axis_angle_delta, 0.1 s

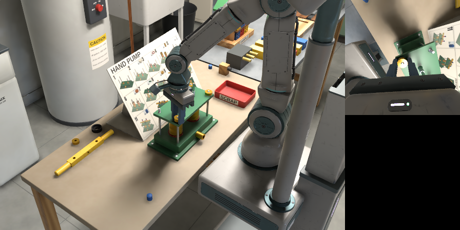R 333 114 160, 0 1 -100, 96 -27 0, 27. Base. Camera -292 920 965, 49 -62 -61, -78 -63 0

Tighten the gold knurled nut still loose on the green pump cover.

position: 0.1 -0.1 0.0; rotation: 0.00 0.00 -1.00 25.3; gripper: 2.2
base: 0.0 0.0 0.0
